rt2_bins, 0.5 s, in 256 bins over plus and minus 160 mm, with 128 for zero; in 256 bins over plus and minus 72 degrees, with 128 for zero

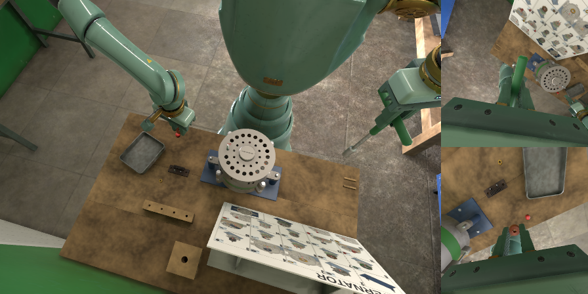R 353 -244 886, 0 0 -100, -25 -97 0, 21. L 360 218 1171, 0 0 -100, 39 -92 0, 14. Base. Camera 675 -20 1574, -40 -11 -91, -28 96 0

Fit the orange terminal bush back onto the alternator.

0 151 192 187 128 128 128 230 128 128 128 128 128 128 255 128 128 128
